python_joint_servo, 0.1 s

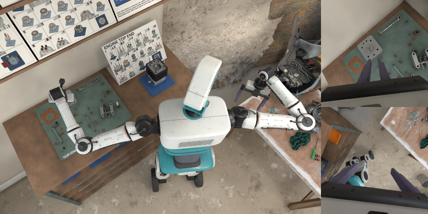R joints 73 109 -56 135 -63 104 -119, 196 -388 179, -18 10 -98, -50 -87 0, 128. L joints 131 108 -107 86 -105 90 -23, 330 704 149, 32 14 -94, 2 -99 -14, 24. Torso joints 403. Base. Camera -411 228 1465, 44 -6 -89, -10 -99 2
right.servo_j([1.265, 1.897, -0.975, 2.350, -1.103, 1.820, -2.082])
right.gripper.move(0.128)
left.servo_j([2.281, 1.890, -1.876, 1.507, -1.824, 1.572, -0.399])
left.gripper.move(0.024)
torso.move(0.403)
base.move(0.000, 0.000, 0.000)

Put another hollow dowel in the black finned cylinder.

right.servo_j([1.267, 1.895, -0.970, 2.348, -1.100, 1.826, -2.079])
left.servo_j([2.300, 1.896, -1.888, 1.324, -1.820, 1.552, -0.474])
torso.move(0.401)
